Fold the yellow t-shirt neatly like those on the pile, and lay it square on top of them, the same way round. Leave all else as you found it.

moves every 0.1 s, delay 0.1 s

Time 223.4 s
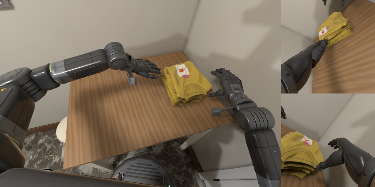C555 R584613343500577564500436577094t524495625i521604624m504604625r488603621l471602603e599621222 L500618355492599515411500455030t555396574i527356597m505347602r482355597l460378585e409576311

Rt493494498i500502499r500503500l501501500
R500499500t497498499i500501500m500498500r500501500l501499501
R501500501
R503501501501500500500l500499500
R504501501t500502501i500498501m500498500r500497500l500499501
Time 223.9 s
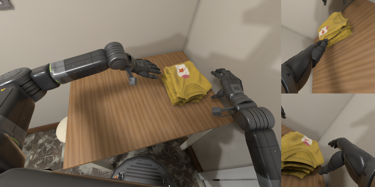C555 R584613343500577564500436577096t515489623i521604625m504605626r488606622l472603603e599621223 L500618355492599515411500455030t555396574i527356597m505347602r482355597l460378585e409576311

R504502502i500498501
R504502502501500499500
R504501502t500503501m500499500r500498500l500499501
R504502502t500503501r500498500
R503502502501500499500t500509502i500497501m500498500
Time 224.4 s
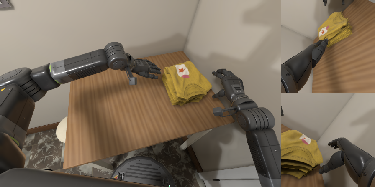C555 R587614344501576565499435576096t515492624i521603625m504603626r488602622l472602604e600620222 L500618355492599515411500455030t555396574i527356597m505347602r482355597l460378585e409576311

R503502502t499500500i500498500m500501500
R503502502t500503501i500498501m500499500r500497500l500499501
R503502502t500498499i500501500m500498500
R503502502501500499500t500500499i500501499m500496500
R503502503m500496500
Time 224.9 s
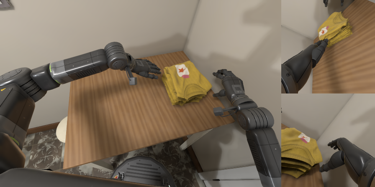C555 R589616346501575566498434575089t515496625i521600626m504601625r488599621l472598606e601620222 L500618355492599515411500455030t555396574i527356597m505347602r482355597l460378585e409576311

R503503503t500503499i500500499m500495500r500497500l500499501
R503502502501500499500t500503500m500496500
R502502502i500504498l500498501
R502503502i500504498r500499500
R502503503501500500500t500503500i500501498m500497500r500496500l500498501
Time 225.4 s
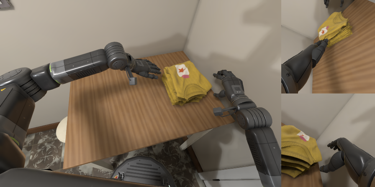C555 R591618347502574567497433574081t515499624i521595627m504595625r488596621l472596607e601619223 L500618355492599515411500455030t555396574i527356597m505347602r482355597l460378585e409576311

R502503503501500499500t500504501i500507499m500499500r500499500l500499500
R502503503501500499500t500510501i500502500m500498500r500499500
R502503503t500501500i500500499m500498500r500499500l500499500
R501503503501500499500t500500499i500491500m500495500r500495500l500499501
R501503502t500499499i500491499
